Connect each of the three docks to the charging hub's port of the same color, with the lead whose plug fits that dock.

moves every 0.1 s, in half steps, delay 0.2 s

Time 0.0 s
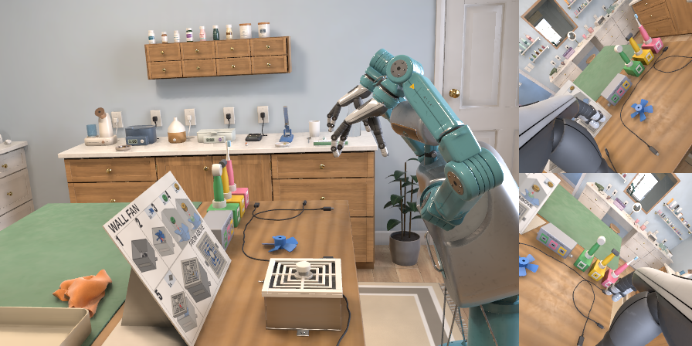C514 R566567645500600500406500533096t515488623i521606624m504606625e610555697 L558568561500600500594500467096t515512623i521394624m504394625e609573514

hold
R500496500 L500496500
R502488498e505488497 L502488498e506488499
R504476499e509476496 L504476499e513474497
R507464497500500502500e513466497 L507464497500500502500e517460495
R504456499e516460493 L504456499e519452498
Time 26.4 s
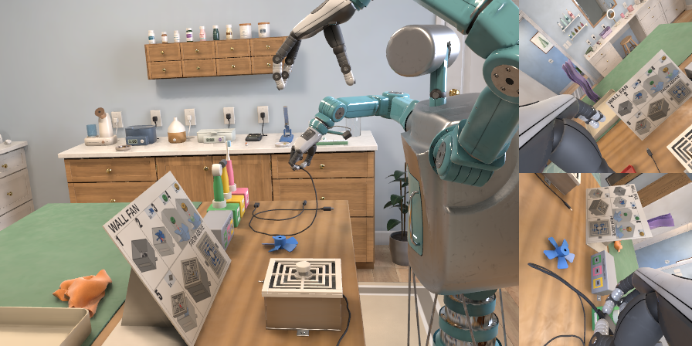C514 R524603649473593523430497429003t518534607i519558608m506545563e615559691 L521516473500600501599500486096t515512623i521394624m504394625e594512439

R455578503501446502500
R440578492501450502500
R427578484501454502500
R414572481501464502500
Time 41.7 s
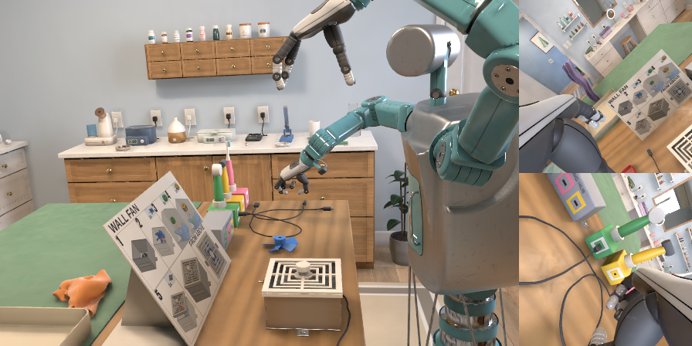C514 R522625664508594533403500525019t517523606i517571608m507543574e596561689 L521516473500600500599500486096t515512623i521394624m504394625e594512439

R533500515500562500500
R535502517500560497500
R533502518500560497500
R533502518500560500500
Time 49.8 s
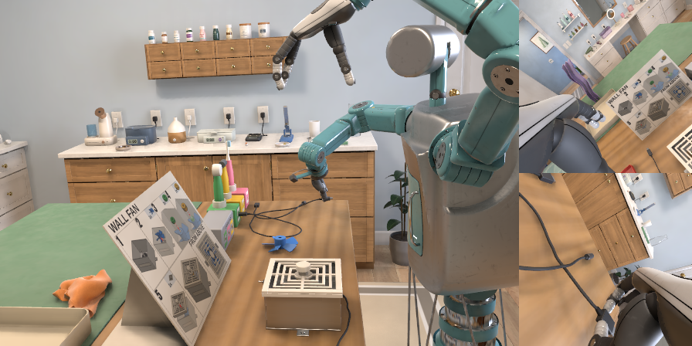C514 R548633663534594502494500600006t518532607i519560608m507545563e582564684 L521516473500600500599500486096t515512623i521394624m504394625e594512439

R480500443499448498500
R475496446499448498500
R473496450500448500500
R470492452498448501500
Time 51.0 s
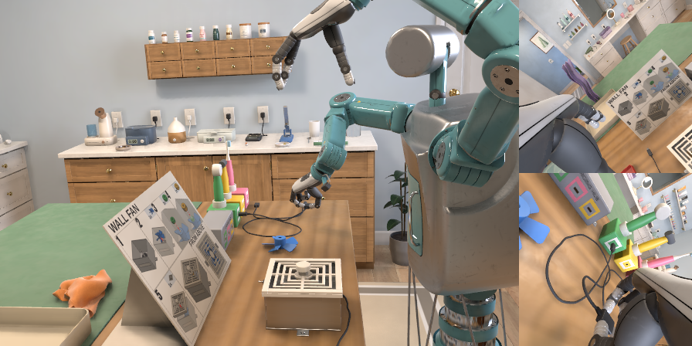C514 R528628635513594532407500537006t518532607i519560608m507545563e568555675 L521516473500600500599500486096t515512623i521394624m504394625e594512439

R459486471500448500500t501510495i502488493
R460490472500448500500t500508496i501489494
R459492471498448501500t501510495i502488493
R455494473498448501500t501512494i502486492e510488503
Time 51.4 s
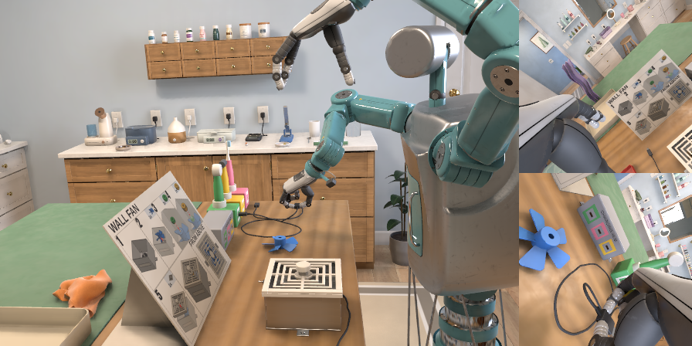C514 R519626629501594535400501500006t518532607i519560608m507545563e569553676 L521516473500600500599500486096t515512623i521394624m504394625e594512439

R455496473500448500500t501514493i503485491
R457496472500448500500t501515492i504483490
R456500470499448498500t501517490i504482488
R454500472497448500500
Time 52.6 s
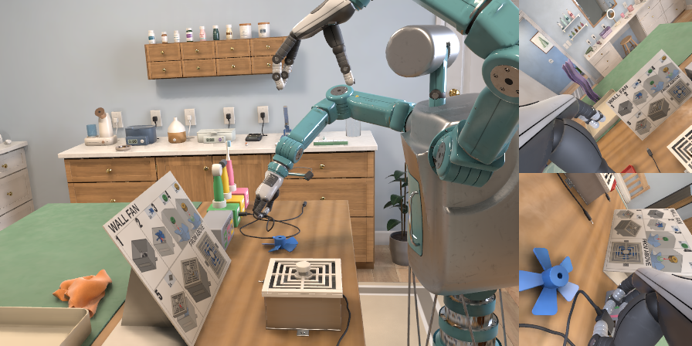C514 R491627610469594516457502410006t518532607i518560608m507545563e562550669 L521516473500600500599500486096t515512623i521394624m504394625e594512439

R479538444498460501500
R472540449501472502500
R461536457501482502500
R452526476500490500500
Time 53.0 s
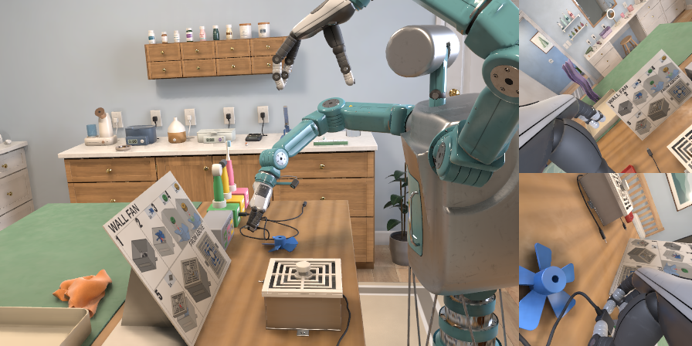C514 R485634599466594507483501401006t518532607i518560608m507545563e554562662 L521516473500600500599500486096t515512623i521394624m504394625e594512439

R451514494
R461506504
R474504505
R487504502
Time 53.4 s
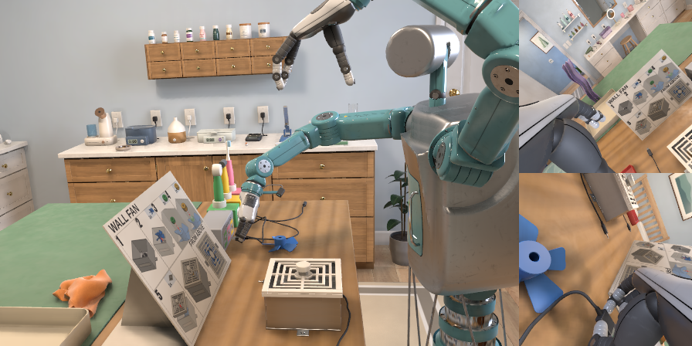C514 R475637596466594505488501401006t518532607i518560608m507545562e549569654 L521516473500600500599500486096t515512623i521394624m504394625e594512439

Rt500515492i504483489
Rt500511494i503487492
Rt499507496i502490494m500500499
hold
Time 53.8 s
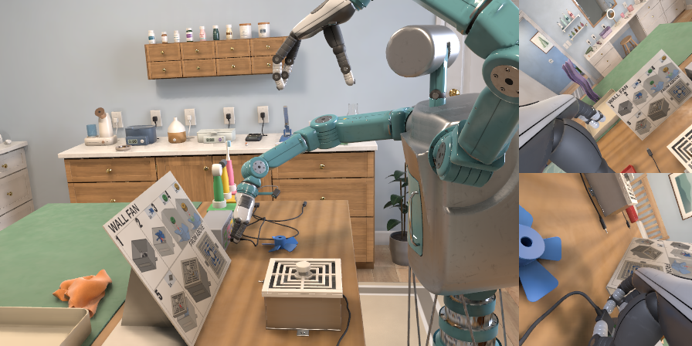C514 R473638596466594505488501401006t518532607i518560608m507545562e549570652 L521516473500600500599500486096t515512623i521394624m504394625e594512439

hold
Rm500500501
hold
hold
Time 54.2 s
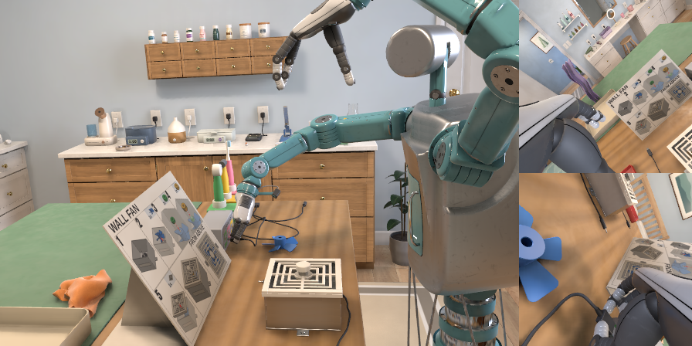C514 R474638596466594505488501401006t517532607i518560608m507545562e549570653 L521516473500600500599500486096t515512623i521394624m504394625e594512439

hold
R496498501498498501500
R493496500496496501500
R493498500
R494500502497498500500
R494500502
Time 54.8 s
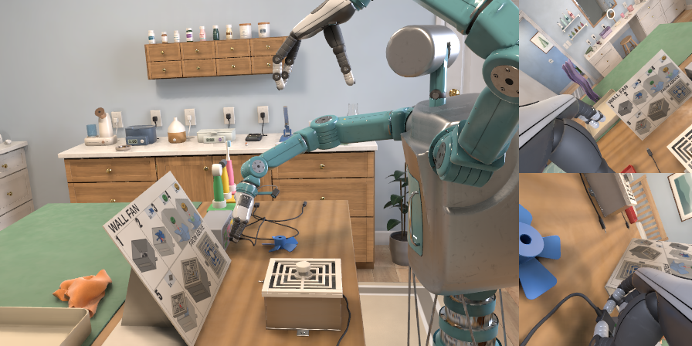C514 R473637597465594503489499401006t517532607i518560608m507545563e549572652 L521516473500600500599500486096t515512623i521394624m504394625e594512439

R494500502
R493498500
R493500500t500508496
R491500502t501510495i503488492
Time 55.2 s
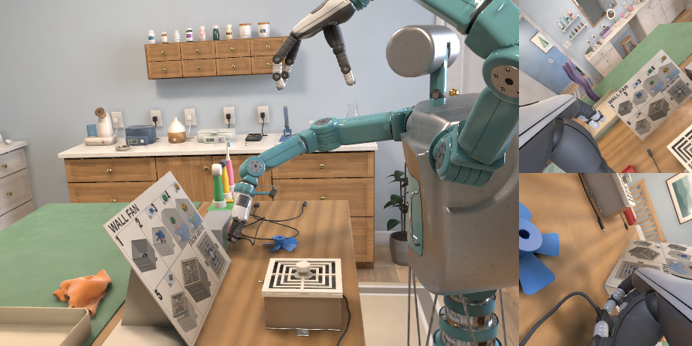C514 R472637597465594502490499400006t517532607i518560608m507545563e548572651 L521516473500600500599500486096t515512623i521394624m504394625e594512439

R491500502t500512494i503486491
Rt500513493i502485491
R494500499t500515492i501484490
Rt500517491i500483489
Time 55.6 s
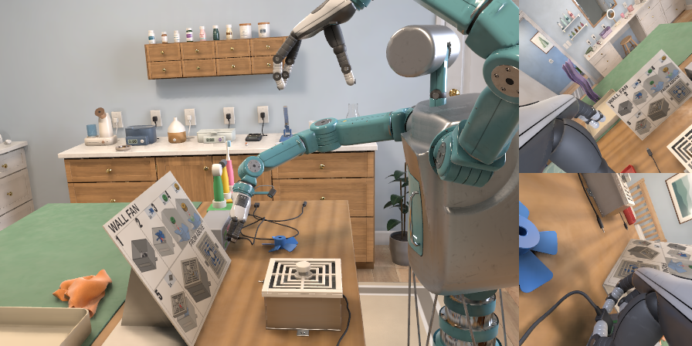C514 R471637597465594502490499401006t518531607i521559608m507545563e548573650 L521516473500600500599500486096t515512623i521394624m504394625e594512439

hold
R496500501t501517491
hold
hold
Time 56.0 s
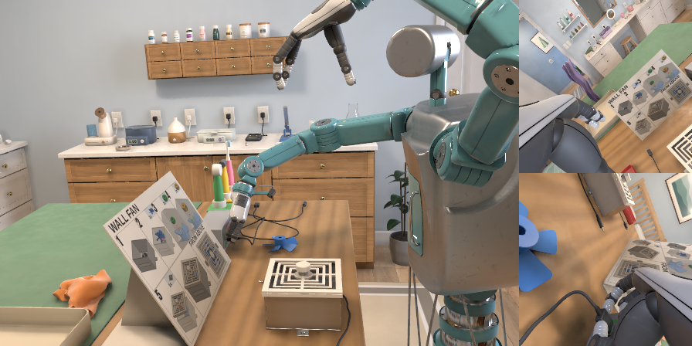C514 R471637597465594502490499401006t518531607i520560608m507545563e548573650 L521516472500600500599500486096t515512623i521394624m504394625e594512439

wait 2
R494500502
R492500503
R490500503
R488500504
R486500505500502503500
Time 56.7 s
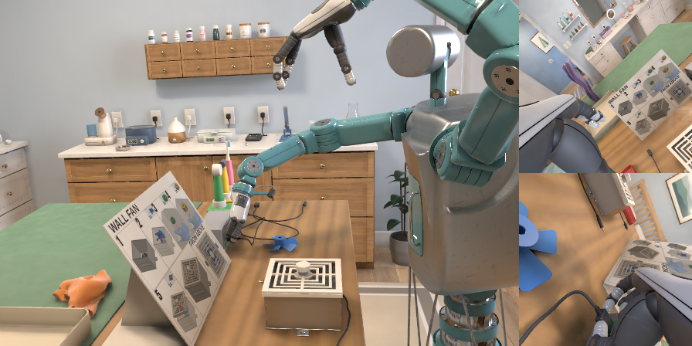C514 R470637597465594502490499400006t518531607i520560608m507545563e548573650 L521516473500600500599500486096t515512623i521394624m504394625e594512439

R486500505
R488502504
R491500504500500500500
R491500504
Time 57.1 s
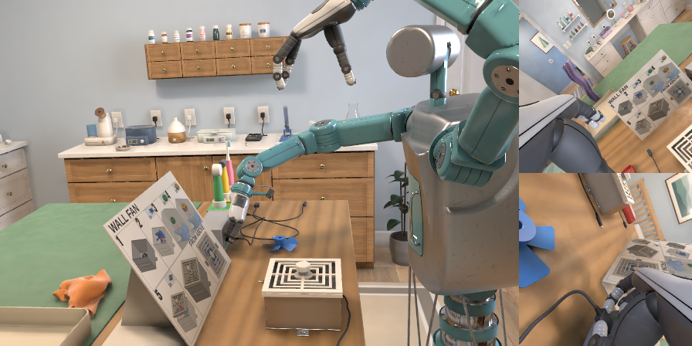C514 R469638597465594502490498401006t519531607i520560608m507545563e547574649 L521516473500600500599500486096t515512623i521394624m504394625e594512439

hold
hold
R494500505
R497500502
R501500502
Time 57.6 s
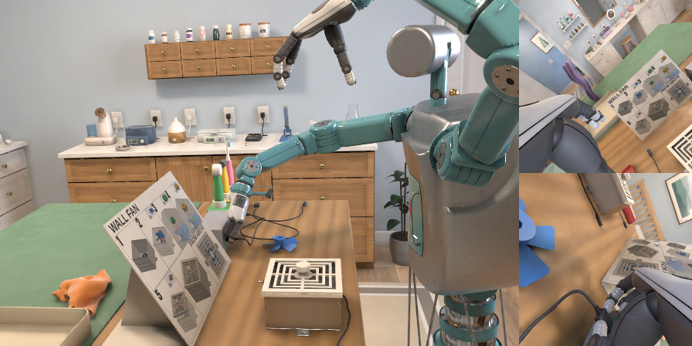C514 R469638597465594502490498400006t519531607i519560608m507545563e547574649 L521516473500600500599500486096t515512623i521394624m504394625e594512439

R506500501
R507500500
R509500498
hold
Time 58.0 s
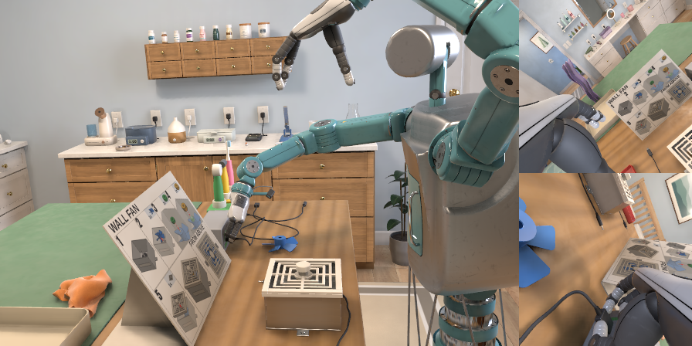C514 R469638597464593502490498401006t518531607i519560608m507545563e548573650 L521516473500600500599500486096t515512623i521394624m504394625e594512439

R503500498
hold
hold
hold
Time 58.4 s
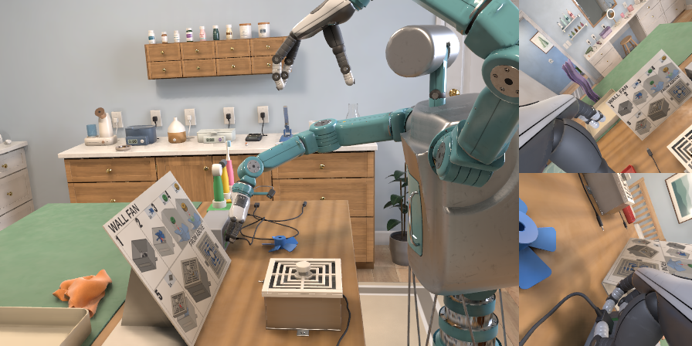C514 R470637597464593502490498401006t516532607i519559608m507545563e548573650 L521516473500600500599500486096t515512623i521394624m504394625e594512439

hold
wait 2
Rt502509496i501491495
Rt500500499i500499500
Rt500499500i500501500
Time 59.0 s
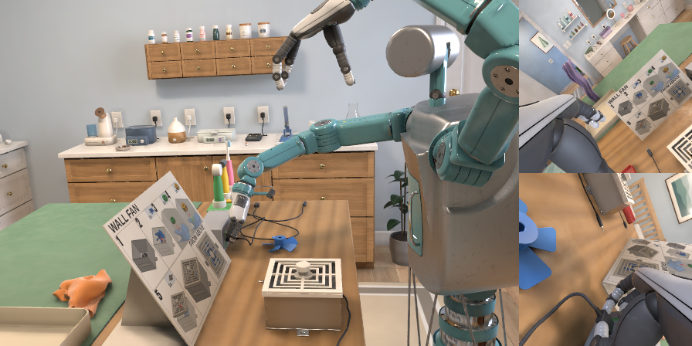C514 R470637597465593502490498401006t517532607i519559608m507545563e548573650 L521516473500600500599500486096t515512623i521394624m504394625e594512439

Rt500498500i500502500
Rt500497500i500502499
Rt500497500i500502499
Rt500496500i499505500m500499504
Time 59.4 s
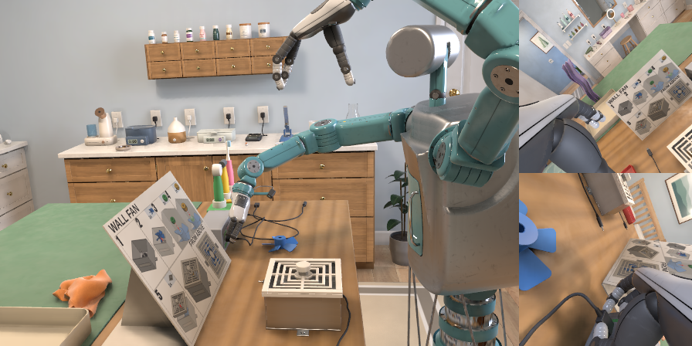C514 R470637597465594502490498401009t517529608i519561608m507545563e548573650 L521516473500600500599500486096t515512623i521394624m504394625e594512439

Rt501499499i499504500m500498507
Rt501501499m500498508
Ri499501500m500500506
R504490499m500500504
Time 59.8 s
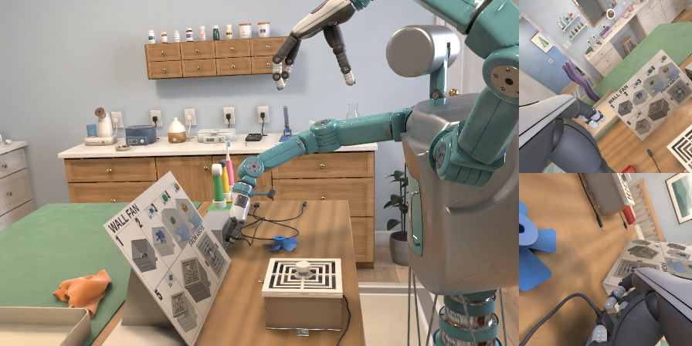C514 R470638596465594502490498401013t517527607i518566608m507543569e548573650 L521516473500600500599500486096t515512623i521394624m504394625e594512439

R512476499
R523460491t500499500i500501500m500500502
R531452478500502497500
R536456451500504493500
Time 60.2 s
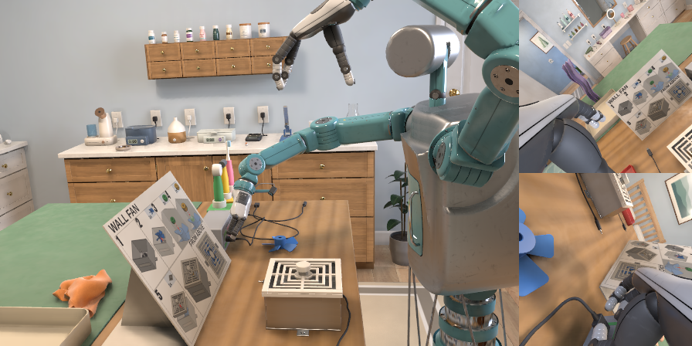C514 R473633596464593502490498401012t517528607i517566608m507543573e549570653 L521516473500600500599500486096t515512623i521394624m504394625e594512439

R540466423499506486500e486454478
R541480400496508478500e476458453
R537488391495512474500e471468437
R534498388497514472500
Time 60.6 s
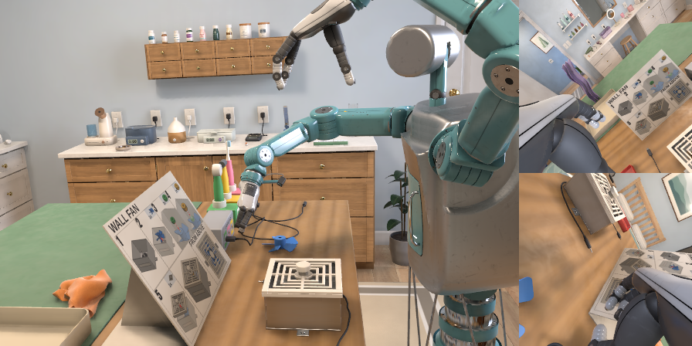C514 R481626581473596503486499401014t517527607i518567608m507543574e547561650 L521516473500600500599500486096t515512623i521394624m504394625e594511439

R532504388497512472500
R527508391495512474500
R525514399495512476500
R522522415494510482500e487514432
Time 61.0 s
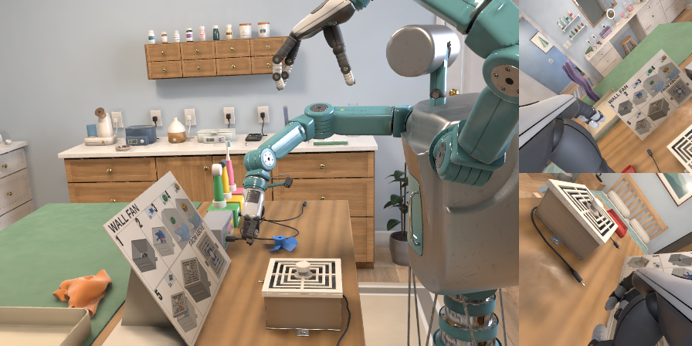C514 R488626558493600502476500403014t517527607i518567608m507543574e540560633 L521516473500600500599500486096t515512623i521394624m504394625e594511439

R519530431496506488500
R513534451498504494500
R510538466
R506536481499500498500
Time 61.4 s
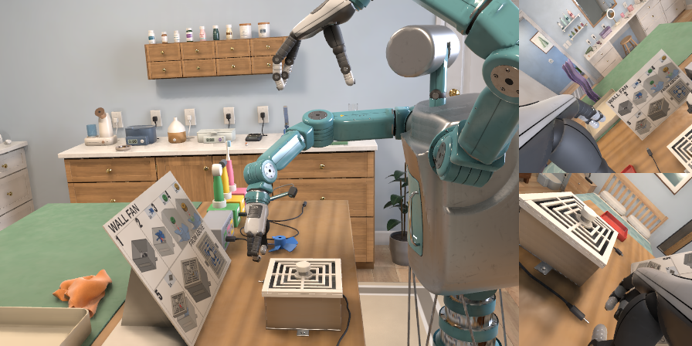C514 R492632543503600500471500404014t517527607i518567608m507543574e539564621 L521516473500600500599500486096t515512623i521394624m504394625e594512439

R505526489
R502516493
hold
hold
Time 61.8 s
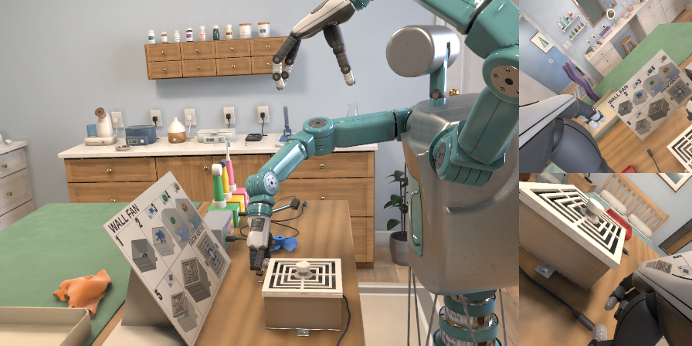C514 R493638540504600499471500404014t517527607i518567608m507543574e539568618 L521516473500600500599500486096t515512623i521394624m504394625e594512439

hold
R500502500
R503506500
R504510499
R504512499
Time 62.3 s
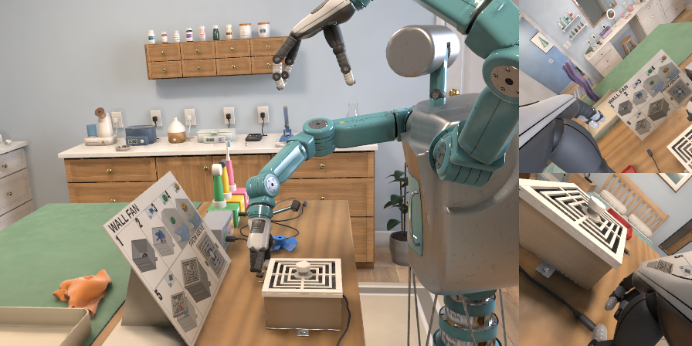C514 R494639540504600499471500404014t517527607i518567608m507543574e539568617 L521516473500600500599500486096t515512623i521394624m504394625e594512439

R506512498
R506510498
R504510499
R504510499
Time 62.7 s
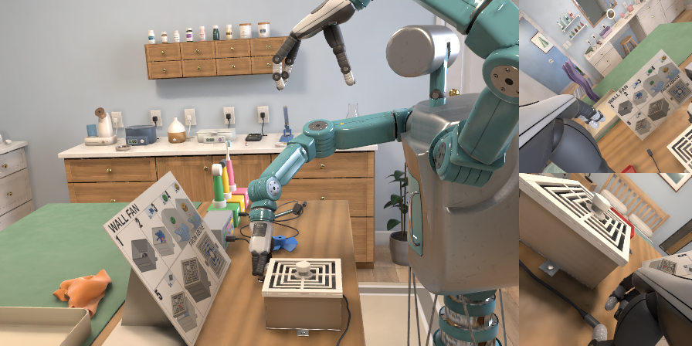C514 R495641540504600499471500404014t517527607i518567608m507543574e539569617 L521516473500600500599500486096t515512623i521394624m504394625e594512439

R504510499498502501500
R504512499
R503512500
R502512499
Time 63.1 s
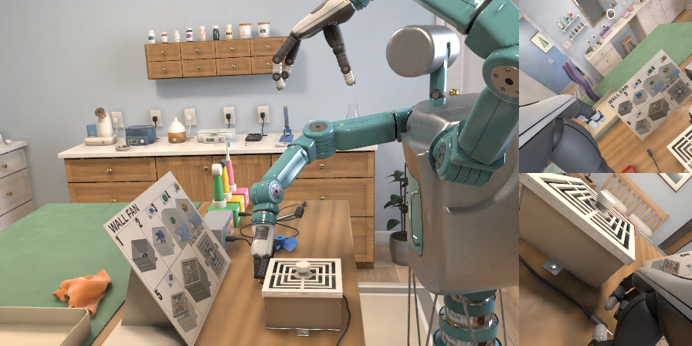C514 R495643540503600498470499404014t517527607i518567608m507543574e539570618 L521516473500600500599500486096t515512623i521394624m504394625e594512439

R499512498
R500508500
R500506500
R500504500
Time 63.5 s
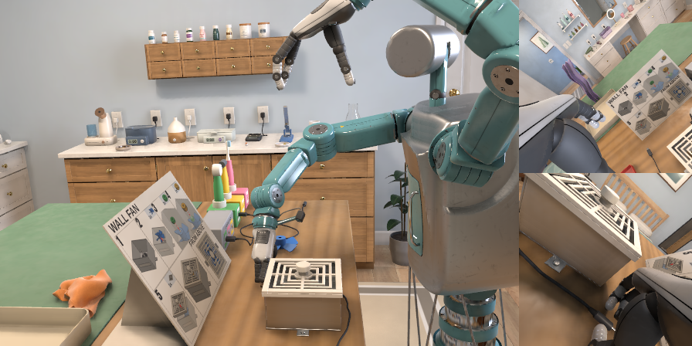C514 R496645539503600498470499404014t517527607i518567608m507543574e539572617 L521516473500600500599500486096t515512623i521394624m504394625e594512439

R500504500
R499504498
R499506498
R502506499
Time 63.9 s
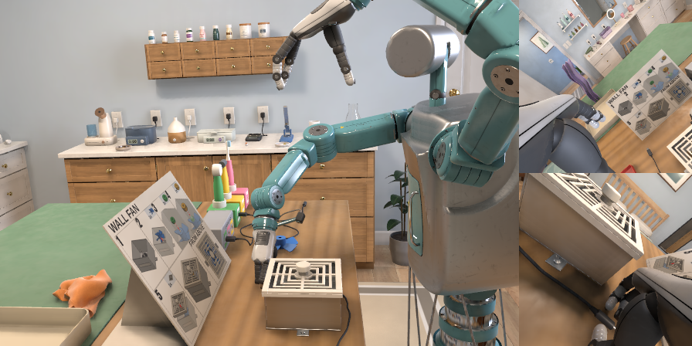C514 R496646539503600498470499404013t517527607i518567608m507543574e539573617 L521516473500600500599500486096t515512623i521394624m504394625e594512439

R500500500
hold
R500500500
Ri499501500
hold
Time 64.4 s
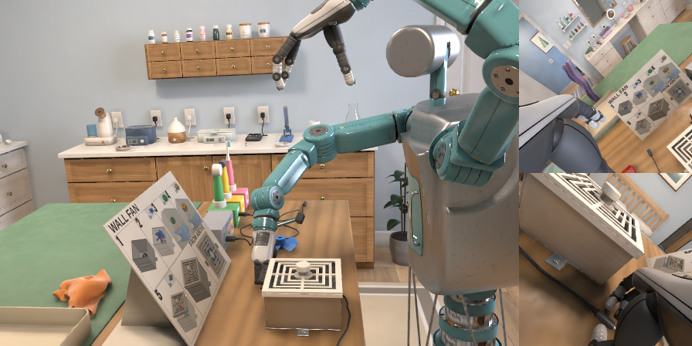C514 R496646539503600498470499404014t517527607i517567608m507543574e539573617 L521516473500600500599500486096t515512623i521394624m504394625e594512439

hold
R501502502
Rt500503500i500497500
Rt500505500i500495500
hold
R500496500i500495500
R500490500i500495500
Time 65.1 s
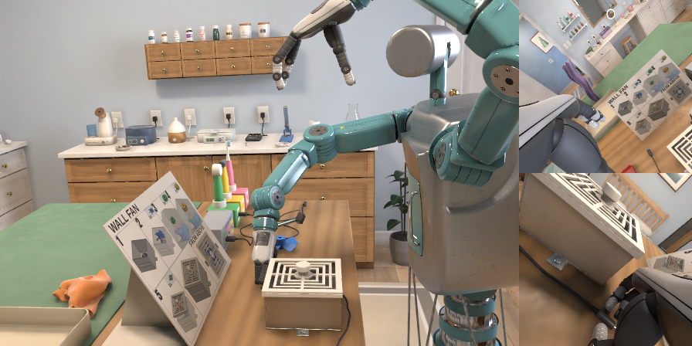C514 R496646540503600498470499404009t517530606i518564608m507543574e539573617 L521516473500600500599500486096t515512623i521394624m504394625e594512439

R499482498t500501500i500495500
R500478500t500502500i500495500
R500474500t500503500i500495500
R500474500t500504500i500495500
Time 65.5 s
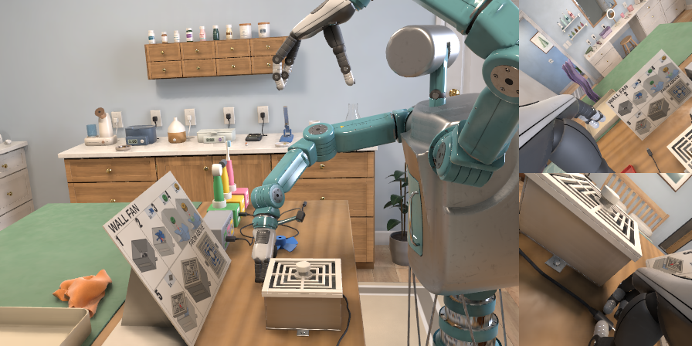C514 R496644539503600498470499404004t517532607i518559608m507543574e539571618 L521516473500600500599500486096t515512623i521394624m504394625e594512439

R500478500i500495500
R500482500t500503500i500496500
Rt500503500
R502496499t500503500
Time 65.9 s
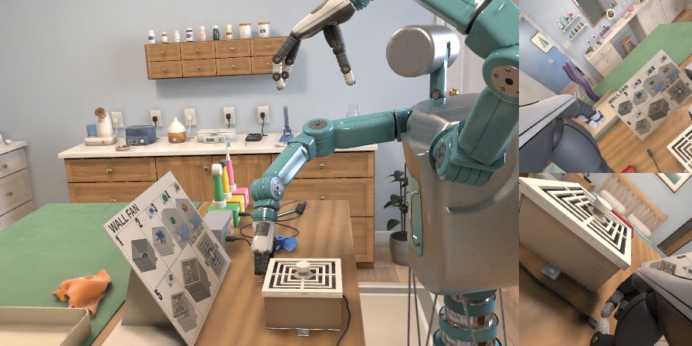C514 R496639540503600498470499405000t517536607i519553608m507543574e539568619 L521516473500600500599500486096t515512623i521394624m504394625e594512439

Rt500504499i500499499
Rt500505499
Rt501502498i501497498
R498502501501500502500t500500499i500498499
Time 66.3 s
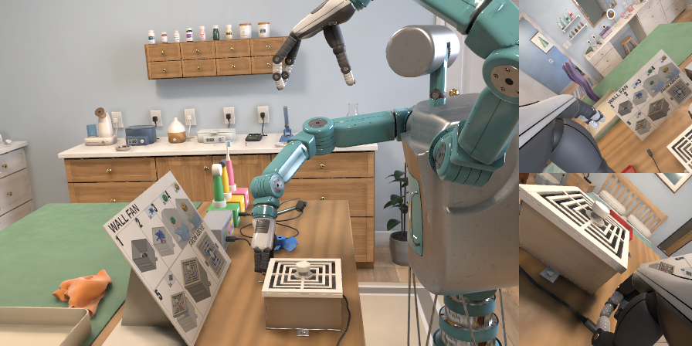C514 R496638539503600498470499404000t517539607i519552608m507543574e539568619 L521516473500600500599500486096t515512623i521394624m504394625e594512439

Rt500495500i499505499
R497506500502498503500t500490500i498513500
R496512501502498503500t500490501i498514500
R497518502502500503500t500492501
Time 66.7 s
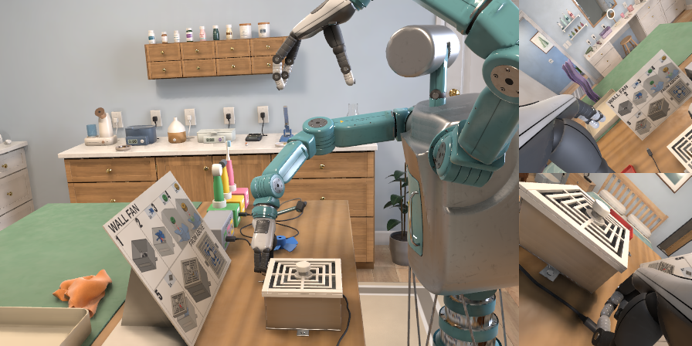C514 R496638540502600499471500404000t517537606i519554607m507543574e539568619 L521516473500600500599500486096t515512623i521394624m504394625e594512439

R498524501t500496500
R498524501501500502500
R500522500
R500516500
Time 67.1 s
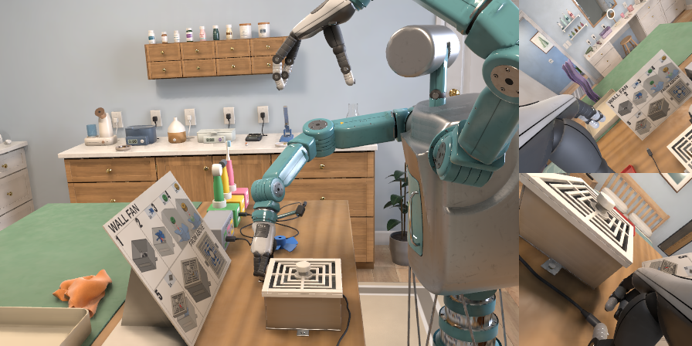C514 R495642540501600500471500404012t517528607i517566608m507543574e539570618 L521516473500600500599500486096t515512623i521394624m504394625e594512439

R500512500
R500506500
hold
hold
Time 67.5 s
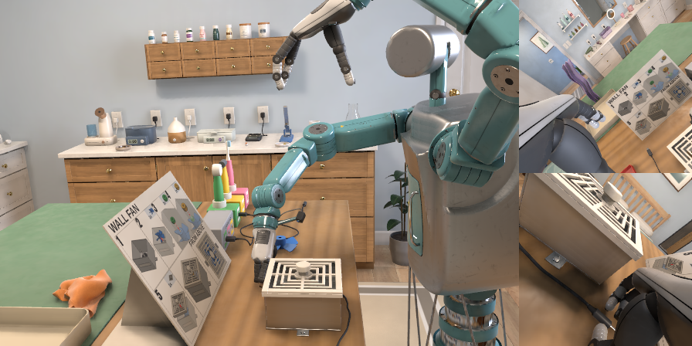C514 R495645540500600501471501404012t518528606i517566608m507543574e539572617 L521516473500600500599500486096t515512623i521394624m504394625e594512439

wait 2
R500502500
hold
R500504500
Rt500505500i501495500
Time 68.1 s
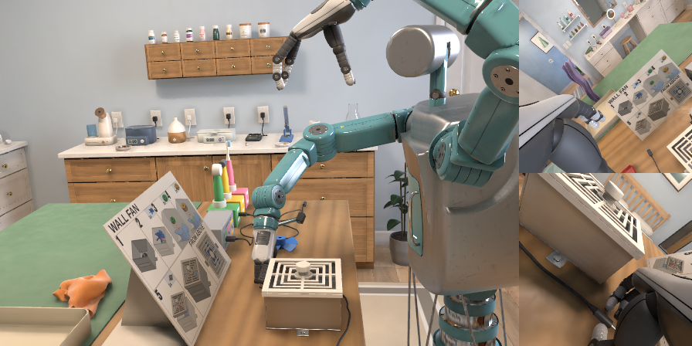C514 R495646540500600501471501404012t518528606i517566608m507543574e539572617 L521516473500600500599500486096t515512623i521394624m504394625e594512439

hold
Ri500495500
Rt500502500i500495500
Ri500495500
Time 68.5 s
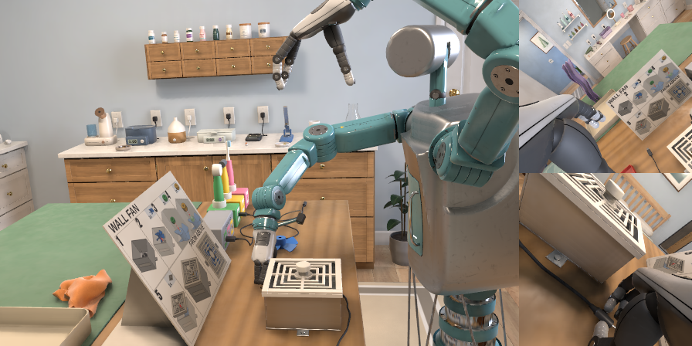C514 R495646540500600500471501404006t518532606i518561608m507543574e539572617 L521516473500600500599500486096t515512623i521394624m504394625e594512439

Rt500502500i501495500
Rt500503500i500495500
Rt500501500i500499500
R500502500t500501499i500499499m500500499
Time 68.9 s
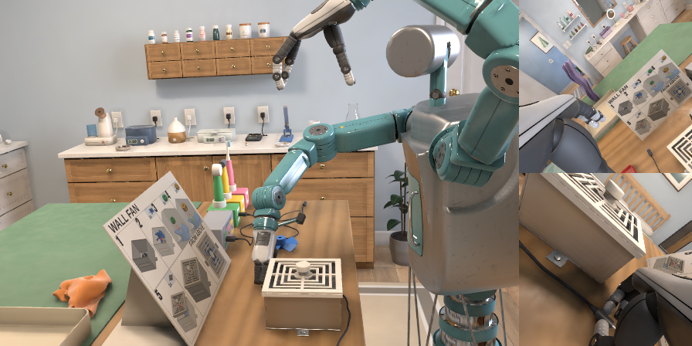C514 R495646540500600500471500404001t517534607i519556608m507543574e539572617 L521516473500600500599500486096t515512623i521394624m504394625e594512439

R498504501t501503497i501497497m500500497
hold
R500502500t501504498i501496498m500500497
Rt500503499i500496499m500500497
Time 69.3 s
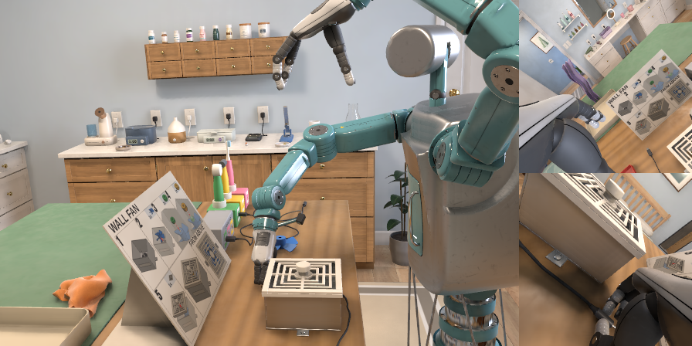C514 R495646540500600500471500404000t518535606i519556607m507543572e539573617 L521516473500600500599500486096t515512623i521394624m504394625e594512439

Rm500500497
R500502500m500500497
hold
Rm500500497
